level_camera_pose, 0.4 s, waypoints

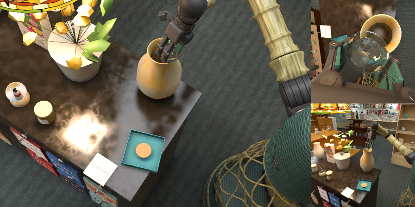R 123 1168 731, -24 96 -12, 69 25 68, 60. Camera 1541, 6 91 41, 100 -7 0
R531792433476596488569525568060

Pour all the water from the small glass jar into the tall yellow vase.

R529793432481593470579533551050
